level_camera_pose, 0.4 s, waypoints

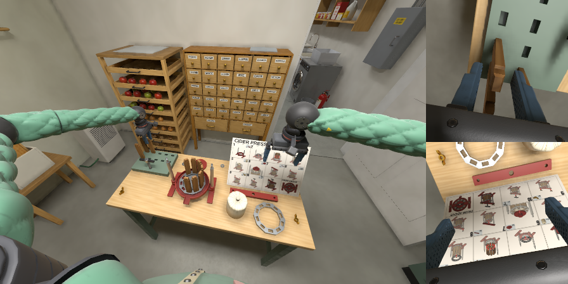R 275 445 380, 0 100 0, -99 0 17, 110. L -441 643 730, 0 100 0, -20 0 -98, 36. Camera 798, 0 67 74, 100 0 0
R569611345500600500401500517110 L390661432500600500480500402036

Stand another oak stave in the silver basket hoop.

L390661432500600500480500402000
